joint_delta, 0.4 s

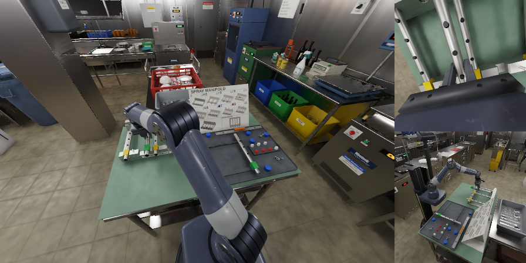R joints -32 49 58 -9 62 35, 601 298 106, 26 -1 -97, 0 -100 1, 21. Torso joints 526. Base. Camera 22 137 656, 70 -16 -69, -22 -98 0

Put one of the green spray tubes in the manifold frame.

R470573391497537525479 B500500500
